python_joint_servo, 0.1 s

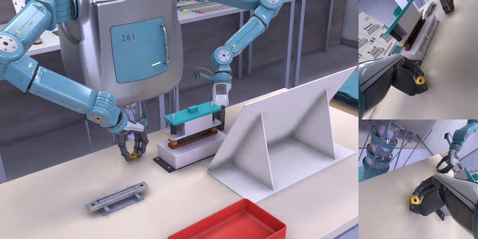R joints 80 52 -116 108 107 -34 -65, 331 -165 18, 0 0 -100, -20 98 0, 22, tips 15 26 124, 24 63 125, 6 63 126. L joints 78 54 -125 129 6 -46 79, 335 162 17, 0 0 -100, -81 58 0, 23, tips 15 -26 125, 24 -63 125, 6 -65 126. Torso joints 381. Base. Camera 1396 -706 713, -75 50 -44, 57 82 -3
right.servo_j([1.403, 0.907, -2.030, 1.889, 1.869, -0.594, -1.143])
right.gripper.move(0.022)
right.move_thumb(0.015, 0.026, 0.124)
right.move_index(0.024, 0.063, 0.125)
right.move_middle(0.006, 0.063, 0.126)
left.servo_j([1.365, 0.942, -2.180, 2.245, 0.108, -0.805, 1.377])
left.gripper.move(0.023)
left.move_thumb(0.015, -0.026, 0.125)
left.move_index(0.024, -0.063, 0.125)
left.move_middle(0.006, -0.065, 0.126)
torso.move(0.381)
base.move(0.000, 0.000, 0.000)

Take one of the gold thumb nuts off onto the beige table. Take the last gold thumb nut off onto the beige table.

right.servo_j([1.404, 0.906, -2.029, 1.889, 1.869, -0.596, -1.143])
right.gripper.move(0.008)
right.move_thumb(0.016, 0.038, 0.121)
right.move_index(0.023, 0.056, 0.123)
right.move_middle(0.006, 0.057, 0.124)
left.servo_j([1.365, 0.941, -2.180, 2.245, 0.109, -0.806, 1.378])
left.gripper.move(0.007)
left.move_thumb(0.016, -0.038, 0.122)
left.move_index(0.023, -0.057, 0.124)
left.move_middle(0.006, -0.059, 0.123)
